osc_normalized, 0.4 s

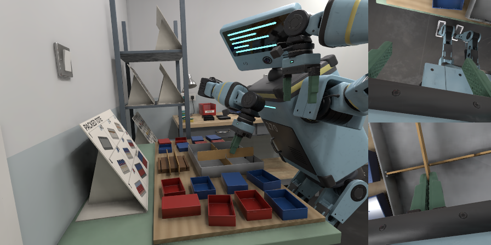R 353 95 85, 41 0 -91, 3 -100 2, 2. L 213 297 295, 0 0 -100, 0 -100 0, 110. Base. Camera 610 909 344, -8 -98 -16, -99 9 -5

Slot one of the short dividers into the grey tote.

[-0.003, -0.004, -0.030, 0.000, 0.000, 0.000, 0.99, 0.000, 0.000, 0.000, 0.000, 0.000, 0.000, -1.00, 0.000, 0.000, 0.000]
